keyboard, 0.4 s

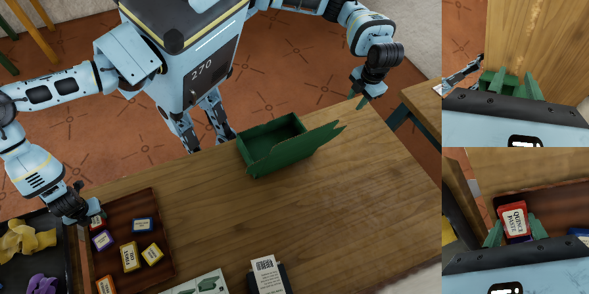R -484 968 240, 0 100 0, 91 0 42, 51. L 449 771 597, 0 100 0, 39 0 -92, 40. Base. Camera 999, -3 88 48, 100 3 0

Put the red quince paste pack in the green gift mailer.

R> d75 r54 w12 x11
